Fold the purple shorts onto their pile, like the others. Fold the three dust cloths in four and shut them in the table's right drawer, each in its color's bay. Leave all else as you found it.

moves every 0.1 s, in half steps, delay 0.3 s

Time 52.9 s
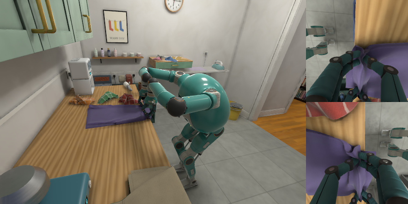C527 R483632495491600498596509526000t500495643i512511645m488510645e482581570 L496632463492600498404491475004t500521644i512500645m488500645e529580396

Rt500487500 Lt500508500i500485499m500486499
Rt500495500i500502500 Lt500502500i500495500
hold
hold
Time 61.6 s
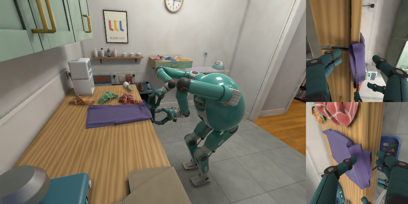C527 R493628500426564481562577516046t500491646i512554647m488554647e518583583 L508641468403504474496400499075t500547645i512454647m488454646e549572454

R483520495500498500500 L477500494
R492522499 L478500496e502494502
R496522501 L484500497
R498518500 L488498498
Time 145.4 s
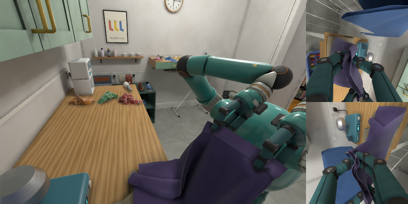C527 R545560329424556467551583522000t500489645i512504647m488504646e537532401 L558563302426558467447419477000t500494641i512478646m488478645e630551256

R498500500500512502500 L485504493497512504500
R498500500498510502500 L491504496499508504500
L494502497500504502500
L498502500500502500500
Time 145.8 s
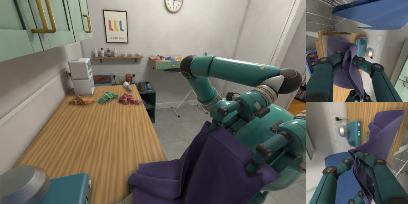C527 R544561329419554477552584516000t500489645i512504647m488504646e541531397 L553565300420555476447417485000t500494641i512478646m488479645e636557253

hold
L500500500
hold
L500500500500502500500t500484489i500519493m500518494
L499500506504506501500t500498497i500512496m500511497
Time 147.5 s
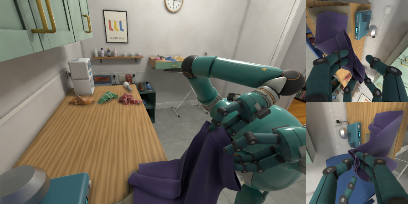C527 R544561329419554478552584514000t500489645i512504647m488504646e541531396 L549565310415551517447416486041t500530645i512472646m488472646e648563251

L496498509506510501500
L497498506504506501500
hold
Lm500501500
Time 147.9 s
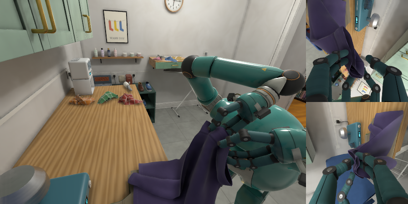C527 R544561329419554478552584514000t500489645i512504647m488504646e541531396 L547565313417547531447416486041t500530645i512472646m488471646e649565251

Lm500501501
hold
hold
L500502500
Lm500501500
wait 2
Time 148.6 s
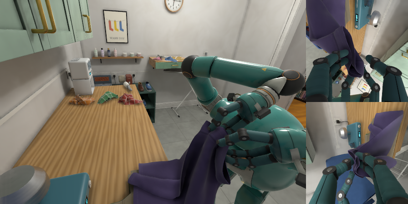C527 R544561329419554478552584514000t500489645i512504647m488504646e541531396 L547565314418546533447416486041t500530645i512472646m488472647e649565251

Lm500501499
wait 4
L505496497496498499500
L510492492494494497500
L514488488493492497500
L517488487491492494500
L519492485489490494500
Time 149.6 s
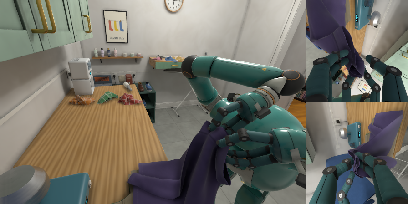C527 R544561329419554478552584514000t500489645i512504647m488504646e541531396 L547565314418547532447416487041t500530645i512472646m488472646e649565251

L519494485489488494500m500499500
L519494483489486492500
L519496483487486491500e497486504
L517500483487486493500
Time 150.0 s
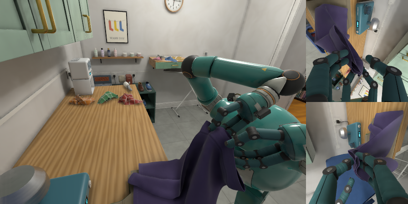C527 R544561329419554478552584514000t500489645i512504647m488504646e541531396 L551563310418552524445417489041t500530645i512472646m488472646e650563251

L517502483487488493500
L515510485487488491500
L513516486487488491500
L510518488489488492500
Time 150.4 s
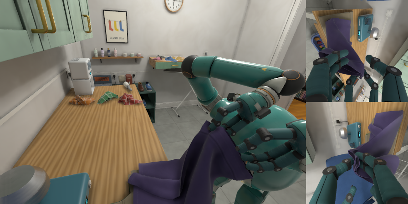C527 R544561329418554478552584514000t500489645i512504647m488504646e541531396 L555562306419558510442419490041t500530645i512472646m488472646e649561252

L508518489491490494500
L506518491493492497500
L505514493493494497500
hold
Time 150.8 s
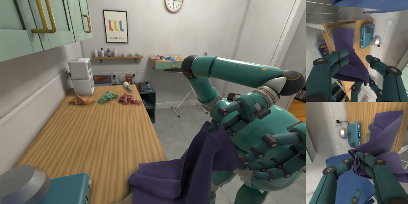C527 R544561329419554478552584514000t500489645i512504647m488504646e541531396 L558565303422563497438422492041t500530645i512472646m488472646e647560252

L500502500
hold
hold
hold
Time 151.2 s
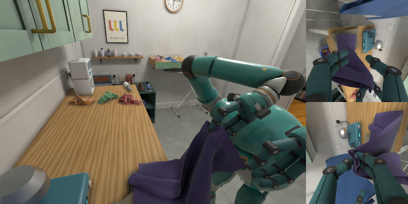C527 R544561329419554478552584514000t500489645i512504647m488504646e541531396 L559568301424564491436423493041t500530645i512472646m488472646e646560252

hold
hold
hold
R498498500 B499500500
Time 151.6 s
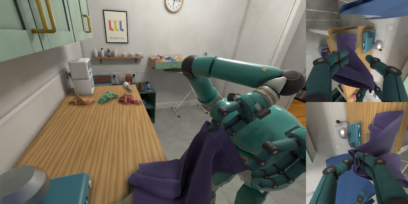C527 R544561329419554478552584514000t500489645i512504647m488504646e541531396 L559568301424564491436423493041t500530645i512472646m488472646e646560252

R494498499 B497501500
R490500498 B495501500
R489500496 B493501500
R483498495 B491502500
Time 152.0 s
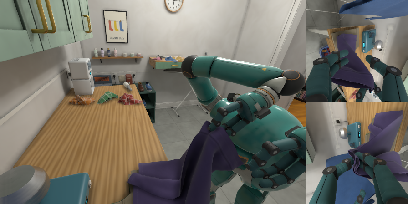C527 R544561329419554478552584514000t500489645i512504647m488504646e541531396 L559568301424564491436423493041t500530645i512472646m488472646e646560252

R479498494 B489503500
R479500494e494500509 B488503500
R477498494 B487503500
R472498495500500500500 B486503500
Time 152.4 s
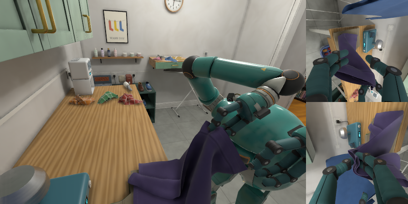C527 R544561329419554478552584514000t500489645i512504647m488504646e542532397 L562568302424564491436423493041t500530645i512472646m488472646e649560253

R471500492 B485503500
R471500490 B484503500
R473498493 B485503500
R473498493 B486503500
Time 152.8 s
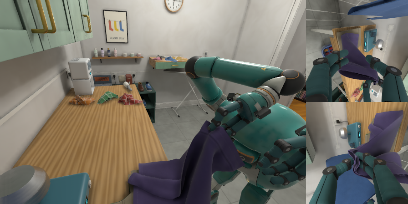C527 R544561329419554478552584514000t500489645i512504647m488504646e546533400 L568568303424564491436423493041t500530645i512472646m488472646e655560254

R473500493 B486503500
R475500493 B487502500
R480500496 B489502500
R482500497 B491502500
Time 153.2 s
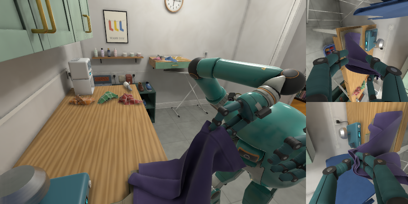C527 R544560329419554478552584514000t500489645i512504647m488504646e551534403 L575568305424564491436423493041t500530645i512472646m488472646e661560256

R483500495 B493502500
R489500496 B494501500
R494498499 B496501500
hold
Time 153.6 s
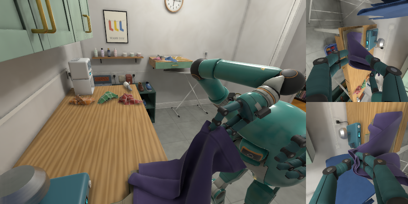C527 R545561329419554478552584514000t500489645i512504647m488504646e554536405 L580568307424564491436423493041t500530645i512472646m488472646e666560258

hold
hold
R500500500
hold
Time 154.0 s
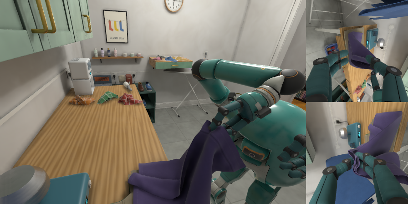C527 R545560329419554478552584514000t500489645i512504647m488504646e555536406 L581568307424564491436423493041t500530645i512472646m488472646e668560258

hold
hold
hold
hold
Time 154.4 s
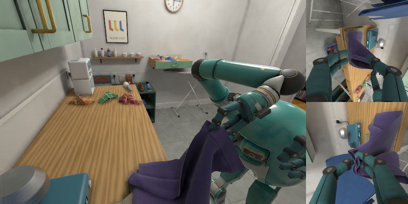C527 R545560329419554478552584514000t500489645i512504647m488504646e555536406 L581568307424564491436423493041t500530645i512472646m488472646e668560258

hold
hold
hold
hold
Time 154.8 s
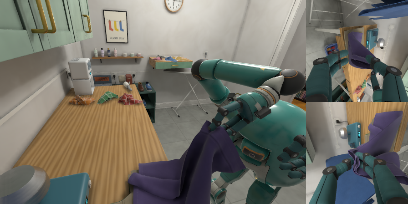C527 R545561329419554478552584514000t500489645i512504647m488504646e555536406 L581568307424564491436423493041t500530645i512472646m488472646e668560258

hold
hold
hold
hold
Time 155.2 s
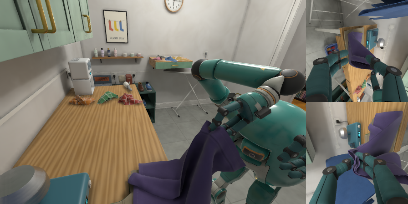C527 R545561329419554478552584514000t500489645i512504647m488504646e555536406 L581568307424564491436423493041t500530645i512472646m488472646e668560258

hold
Lt500501500i500498500m500498500
L500500502504498501500t500510500i500490500m500490500
L497502504508496501500
L497502504510494502500i500493500
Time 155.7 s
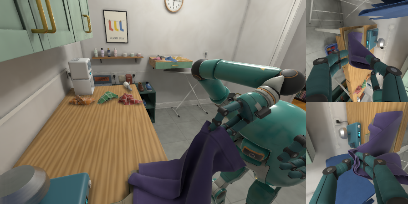C527 R545561329419554478552584514000t500489645i512504647m488504646e555536406 L581568307424564491436423493041t500530645i512472646m488472646e668560258

L495502503512492500500
L495502503514492501500
L495504505514492501500
L495504505516490503500
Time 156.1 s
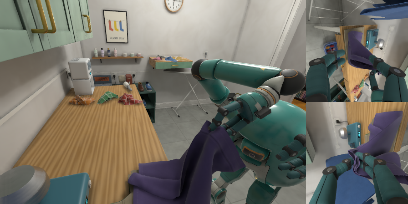C527 R545561329419554478552584514000t500489645i512504647m488504646e555536406 L581568307424564492437423487059t500538645i512463646m488463646e668560258

L495504507518490503500
L493504507518488501500
L493504507518488501500
L493504507520488502500
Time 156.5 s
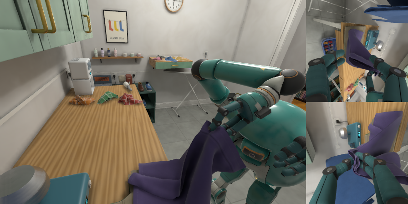C527 R545561329419554478552584514000t500489645i512504647m488504646e555536406 L579569309423564494440425473060t500539645i512462646m488462646e667560258

L495504507522488502500
L492504509522488502500
L492506509524486504500
L492506509524486503500
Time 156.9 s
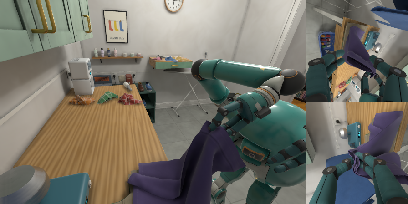C527 R545561329419554478552584514000t500489645i512504647m488504646e555536406 L578570310423564496443429458060t500539645i512462646m488462646e666560258

L492504509524486503500
L492506509522486502500
L492506509522486502500
L492504509524486503500
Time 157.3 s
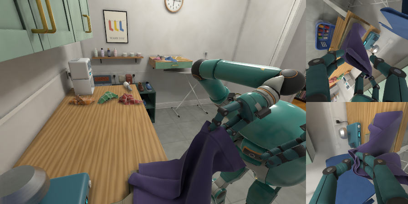C527 R545561329419554478552584514000t500489645i512504647m488504646e555536406 L576571312422563500450437441060t500539645i512462646m488462646e666561257

L493504507524486504500
L493506507522486504500
L495506507522488502500
L495504507520488502500
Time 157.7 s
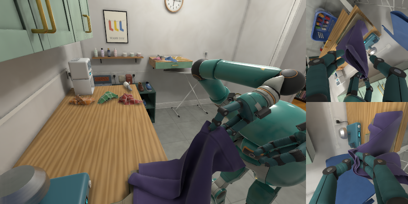C527 R545561329419554478552584514000t500489645i512504647m488504646e555536406 L574572314421561502458448425060t500539645i512462646m488462646e664561257

L495502507520488502500e500496502
L495504507520490502500
L495504507518490503500
L495504505516490503500
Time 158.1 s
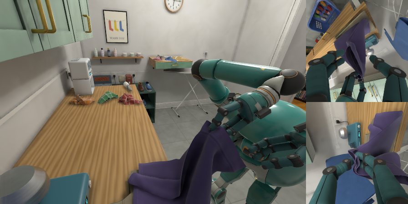C527 R545561329419554478552584514000t500489645i512504647m488504646e555536406 L573573315419559504467461414060t500539645i512462646m488462646e664562257

L495504505514490501500
L495504505514492501500
L495502505512494502500
L497502504510494502500
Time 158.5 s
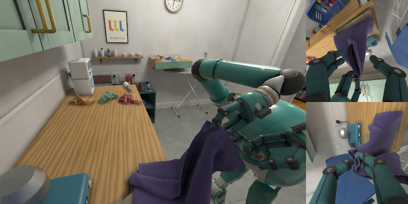C527 R545561329419554478552584514000t500489645i512504647m488504646e555536406 L572574317418557505475473407060t500539645i512462646m488462646e664562257

L497502504508494501500
L500502502506496501500
hold
L500500500
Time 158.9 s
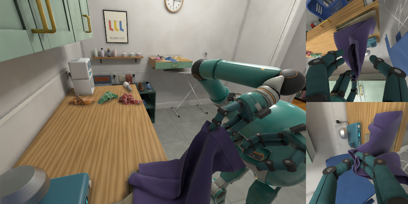C527 R545561329419554478552584514000t500489645i512504647m488504646e555536406 L571574318417555506481481404060t500539645i512462646m488462646e663562257

hold
L498500502
L495506507
L490512510
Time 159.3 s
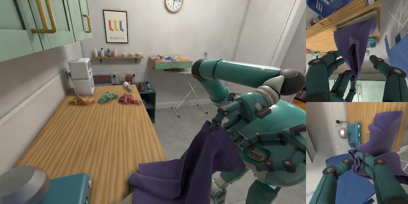C527 R545561329419554478552584514000t500489645i512504647m488504646e555536406 L570575318417555506483484403060t500539645i512462646m488462646e662562257

L485520513
L479524512
L474524509
L472522507
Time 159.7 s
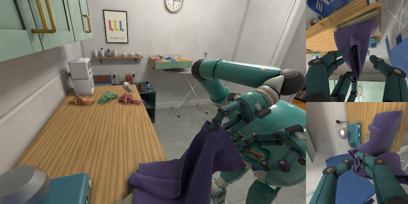C527 R545561329419554478552584514000t500489645i512504647m488504646e555536406 L568577320417555506482484403060t500539645i512462646m488462646e658562257

L475518503
L480514500
hold
L498502500
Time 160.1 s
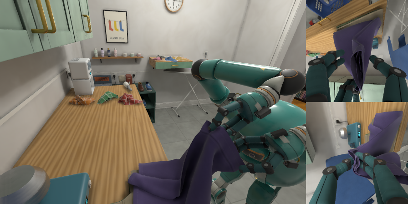C527 R545561329419554478552584514000t500489645i512504647m488504646e555536406 L563582322417555506482484403060t500539645i512462646m488462646e653563257

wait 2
Lt500495500i500505500m500505500
hold
Lt500495500i500505500m500505500
Lt500496500i500505500m500505500
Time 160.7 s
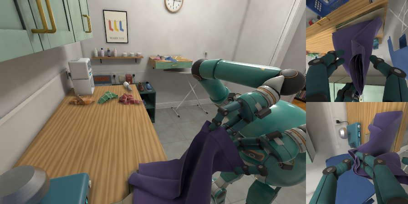C527 R545561329419554478552584514000t500489645i512504647m488504646e555536406 L561583322417555506483484403060t500539645i512462646m488462646e650564257

Lt500495500i500505500m500505500
Li500505500m500505500
Lt500496500i500505500m500505500
Lt500496500i500505500m500505500
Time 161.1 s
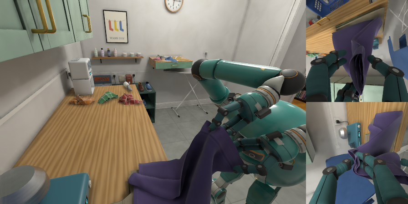C527 R545561329419554478552584514000t500489645i512504647m488504646e555536406 L561583322417555506483484403049t500534645i512468647m488467646e650564257

Lt500496500i500505500m500505500
Lt500496500i500505500m500504500
Lt500496500i500505500m500504500
Lt500496500i500505500m500504500
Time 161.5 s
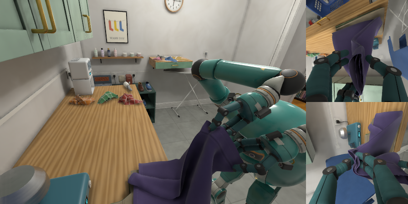C527 R545561329419554478552584514000t500489645i512504647m488504646e555536406 L561583322417555506483484403038t500529645i512474647m488473646e650564257

Lt500496500i500505500m500504500
Lt500496500i500505500m500504500
Lt500496500i500505500m500504500
Lt500496500i500505500m500504500
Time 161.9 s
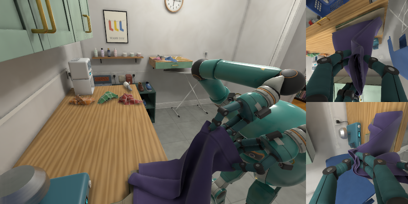C527 R545561329419554478552584514000t500489645i512504647m488504646e555536406 L561583322417555506483484403028t500524645i512479647m488478646e650564257

Lt500496500i500505500m500504500
Lt500496500i500505500m500504500
Lt500496500i500505500m500504500
Lt500496500i500505500m500504500
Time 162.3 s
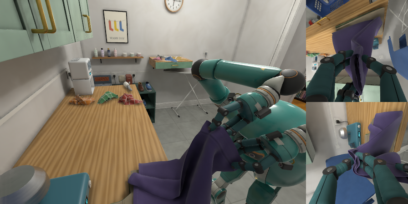C527 R545561329419554478552584514000t500489645i512504647m488504646e555536406 L561583322417555506483484403018t500519645i512485647m488483646e650564257

Lt500496500i500505500m500505500
Lt500496500i500505500m500505500
Lt500495500i500506500m500505500
Lt500495500i500506499m500505500
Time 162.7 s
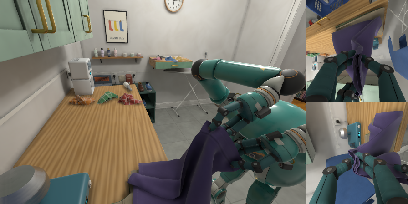C527 R545561329419554478552584514000t500489645i512504647m488504646e555536406 L561583322417555506483484403007t500514645i512491647m488488646e650564257

Lt500494500i500507499m500506500
Lt500498499m500506500
Li500504498m500507499
Lt500489496i500509496m500507497
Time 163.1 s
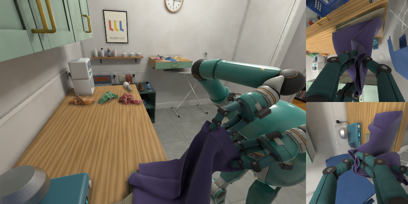C527 R545561329419554478552584514000t500489645i512504647m488504646e555536406 L561583322417555506483484403003t500513647i512494648m488492647e650564257

Lt500478490i500516492m500514493
Lt500469483i500523487m500520488
Lt500468481i500525486m500522487
hold
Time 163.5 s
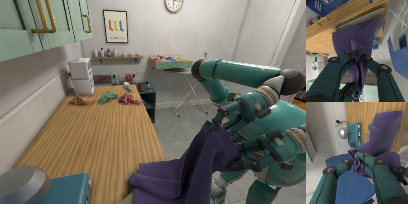C527 R545561329419554478552584514000t500489645i512504647m488504646e555536406 L561583322417555506483484403000t500512647i512495648m488495647e650564257

hold
R498496500 L499494496496502499500
R496492499498500502500 L498488491492502500500
R496488499497500504500 L496486489490502500500
R496486499 L496484489490502500500e504490503
R494486499497500504500 L496482489489502502500e503490505
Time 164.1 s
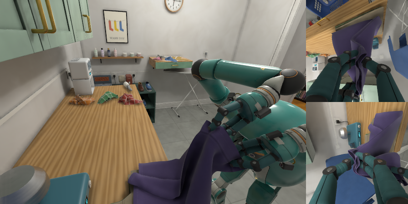C527 R544560329419554478552584514000t500489645i512504647m488504646e555536406 L561582321417555505482482403000t500511646i512495648m488496647e650564257

R492484500497502504500 L496480489487502502500e502492502
R492484500497502504500 L494478487485502501500e497492504
R494482499497500506500 L492476486485504501500
R492482499497500506500 L492474486483504503500
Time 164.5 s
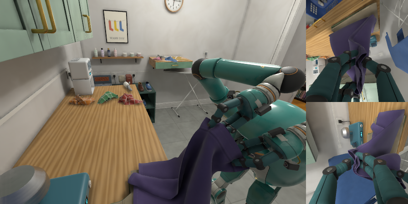C527 R543557328417551477550586513000t500489645i512504647m488504646e555536407 L560579319416555502480474405000t500511646i512495648m488496647e651563257

R492480499497500504500 L493472484483502503500
R492480499497500506500 L493472484483502503500
R492478499495500505500 L493472484481504503500
R492478499495502505500 L493468484479504502500
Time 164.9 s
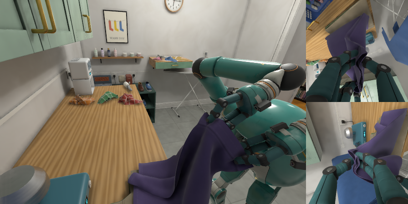C527 R541553328416548477547588511000t500489645i512504647m488504646e556535407 L558573315416554498478462410000t500511646i512495648m488496647e650561258

R492476499497502506500 L491466484479504502500
R492476499497500506500 L489466484479504502500
R492474499495500507500 L489466484479504502500
R492472499495500507500 L489464484479504502500
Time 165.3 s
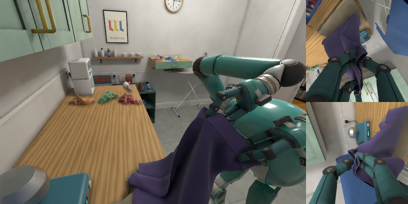C527 R539549328414544476544590508000t500489645i512504647m488504646e557534408 L557566312415552493477450417000t500511646i512495648m488496646e649559259

R492472499497500506500 L489462484477504502500
R492472499497500506500 L489460484477504504500e497484507
R492472499495502507500 L489460484477504504500
R492472499495502507500 L491460482475504503500
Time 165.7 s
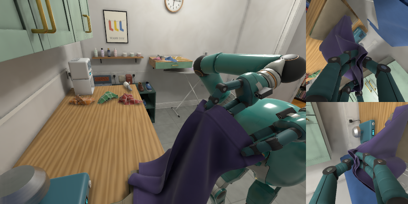C527 R537543327412540475540592505000t500489645i512504647m488504646e557532409 L554558308414549487475437427000t500511646i512495648m488497646e647557260

R494474499495500507500 L489462484475506501500
R492472500495500507500 L487460485475506503500
R492470500495500507500 L486458487477504504500
R492470499495500507500 L488460490477504504500
